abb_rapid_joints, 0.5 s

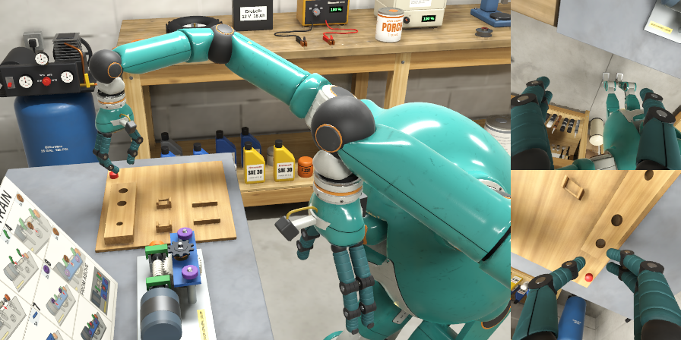R joints 134 87 -103 82 111 -91 -1, 544 -412 100, 0 0 -100, 94 34 0, 30, tips 0 -24 146, 12 23 146, -12 23 147. L joints 136 89 -69 112 -57 111 -30, 394 266 228, 0 0 -100, 0 -100 0, 126, tips 0 75 145, 12 -74 147, -12 -74 147. Torso joints 383. Base. Camera 716 741 742, -35 -79 -51, -91 41 -1
T_ROB_R: MoveAbsJ [134.4,87.2,-103.3,81.7,110.6,-90.6,-0.7], vmax, fine, tool0;
T_ROB_R: g_MoveTo 29.9;
T_ROB_R: Set_thumb [0.0,-23.9,145.6];
T_ROB_R: Set_index [11.5,23.3,146.5];
T_ROB_R: Set_middle [-11.5,22.9,146.8];
T_ROB_L: MoveAbsJ [136.4,89.5,-69.5,111.6,-56.5,111.0,-30.0], vmax, fine, tool0;
T_ROB_L: g_MoveTo 126.1;
T_ROB_L: Set_thumb [0.0,75.1,145.4];
T_ROB_L: Set_index [11.5,-74.1,146.5];
T_ROB_L: Set_middle [-11.5,-74.1,146.5];
Set_torso [383.3];
Set_base [0.0,0.0,0.0];

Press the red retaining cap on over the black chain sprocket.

T_ROB_R: MoveAbsJ [125.9,88.6,-102.7,68.9,109.4,-87.6,-16.0], vmax, fine, tool0;
T_ROB_R: g_MoveTo 30.0;
T_ROB_R: Set_thumb [0.0,-23.3,145.2];
T_ROB_R: Set_index [11.5,22.7,146.2];
T_ROB_R: Set_middle [-11.5,23.3,146.9];
T_ROB_L: MoveAbsJ [136.4,89.5,-69.4,111.5,-56.5,111.1,-30.0], vmax, fine, tool0;
